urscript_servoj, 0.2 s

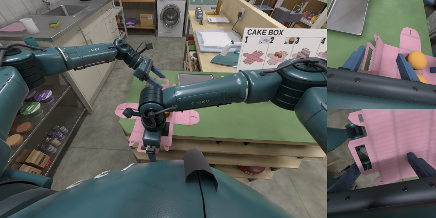R joints 88 -1 -103 101 -95 78 9, 315 86 893, 1 0 -100, 100 7 1, 109. L joints 85 39 -97 68 -40 59 -75, 574 121 962, 3 -77 -64, -100 -8 5, 70. Torso joints 407. Base. Head 12 49. Camera 105 15 1331, 64 13 -76, 20 -98 0
servoj([1.5371, -0.0186, -1.8002, 1.7622, -1.6564, 1.3530, 0.1557]) # right
rq_move(2) # right
servoj([1.4758, 0.6757, -1.6983, 1.1840, -0.6969, 1.0248, -1.3014]) # left
rq_move(93) # left
set_torso([0.407])
set_base([0.000, 0.000, 0.0000])
set_head([0.2009, 0.8607])

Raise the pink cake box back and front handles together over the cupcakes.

servoj([1.5310, -0.0169, -1.8026, 1.7518, -1.6505, 1.3520, 0.1432]) # right
rq_move(1) # right
servoj([1.5110, 0.7322, -1.7056, 1.2988, -0.7193, 0.9915, -1.2461]) # left
rq_move(119) # left
set_base([0.000, 0.000, 0.0001])
set_head([0.2020, 0.8606])
